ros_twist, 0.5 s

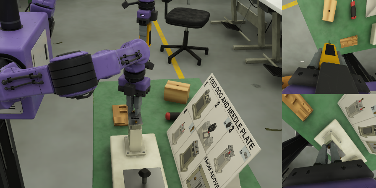R 442 -83 186, 1 0 -100, 90 -43 0, 15. L 492 309 294, 0 1 -100, -35 -94 0, 46. Base. Camera 424 -1017 812, 4 85 -52, 100 -3 2

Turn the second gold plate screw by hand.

right_twist: {linear: {x: 0.001, y: -0.001, z: 0.001}, angular: {x: 0.00, y: 0.00, z: 0.01}}
right_gripper: {position: 0.012}
left_twist: {linear: {x: 0.000, y: 0.000, z: 0.000}, angular: {x: 0.00, y: 0.00, z: 0.00}}
left_gripper: {position: 0.037}
cmd_vel: {linear: {x: 0.000, y: 0.000}, angular: {z: 0.000}}
